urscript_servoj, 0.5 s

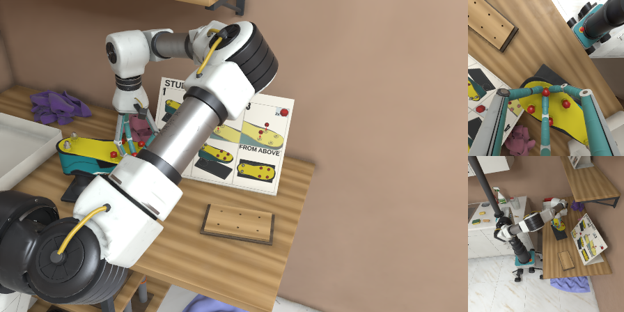R joints 129 21 -125 93 -58 71 127, 524 -18 184, 0 0 -100, -32 95 0, 14, tips 0 -13 199, 12 7 199, -12 5 199. Torso joints 296. Camera -238 -471 840, 78 19 -60, 29 -95 8
servoj([2.2530, 0.3735, -2.1832, 1.6180, -1.0046, 1.2349, 2.2168])
rq_move(235)
set_thumb([0.000, -0.013, 0.199])
set_index([0.012, 0.007, 0.199])
set_middle([-0.012, 0.005, 0.199])
set_torso([0.296])

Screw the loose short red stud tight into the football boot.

servoj([2.1746, 0.4107, -2.0666, 1.6094, -1.0911, 1.3128, 1.4614])
rq_move(224)
set_thumb([0.000, -0.017, 0.199])
set_index([0.014, 0.008, 0.199])
set_middle([-0.014, 0.007, 0.199])
